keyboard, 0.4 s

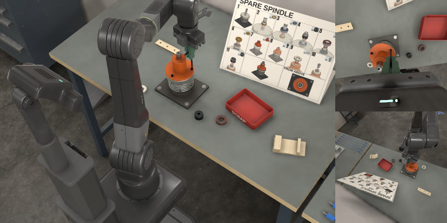R -16 1147 1167, 0 100 0, 71 0 -71, 4. Base. Camera 1349, -7 78 62, 100 9 0

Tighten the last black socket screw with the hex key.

> f6 w1 x4
